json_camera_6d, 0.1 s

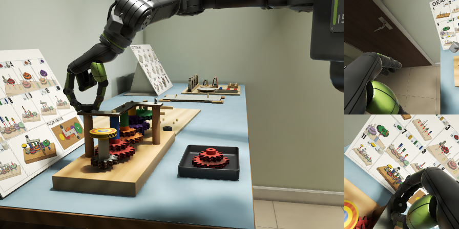R -186 -22 787, 1 98 20, -100 0 5, 22, tips 14 29 123, 24 66 125, 6 66 125, -10 42 57, -22 42 51. L 31 -280 543, 0 98 20, 93 -8 35, 96, tips 15 12 123, 21 -106 124, 4 -106 125, -13 -107 122, -28 -104 102. Base. Camera 1108, 0 -98 -20
{"right": {"position": [-0.186, -0.022, 0.787], "rotation": [-0.052, 0.198, -0.979, -0.999, -0.002, 0.053], "gripper": 0.022, "thumb": [0.014, 0.029, 0.123], "index": [0.024, 0.066, 0.125], "middle": [0.006, 0.066, 0.125], "ring": [-0.010, 0.042, 0.057], "little": [-0.022, 0.042, 0.051]}, "left": {"position": [0.031, -0.280, 0.543], "rotation": [-0.359, -0.186, 0.915, 0.933, -0.076, 0.351], "gripper": 0.096, "thumb": [0.015, 0.012, 0.123], "index": [0.021, -0.106, 0.124], "middle": [0.004, -0.106, 0.125], "ring": [-0.013, -0.107, 0.122], "little": [-0.028, -0.104, 0.102]}, "base": [0.000, 0.000, 0.000]}

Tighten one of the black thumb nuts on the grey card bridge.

{"right": {"position": [-0.186, -0.022, 0.786], "rotation": [-0.496, 0.178, -0.850, -0.868, -0.102, 0.486], "gripper": 0.007, "thumb": [0.018, 0.042, 0.120], "index": [0.022, 0.058, 0.123], "middle": [0.006, 0.058, 0.122], "ring": [-0.011, 0.042, 0.056], "little": [-0.021, 0.041, 0.052]}, "left": {"position": [0.032, -0.280, 0.543], "rotation": [-0.359, -0.187, 0.914, 0.933, -0.075, 0.351], "gripper": 0.096, "thumb": [0.015, 0.012, 0.123], "index": [0.021, -0.106, 0.124], "middle": [0.004, -0.106, 0.125], "ring": [-0.013, -0.107, 0.122], "little": [-0.028, -0.104, 0.102]}, "base": [0.000, 0.000, 0.000]}
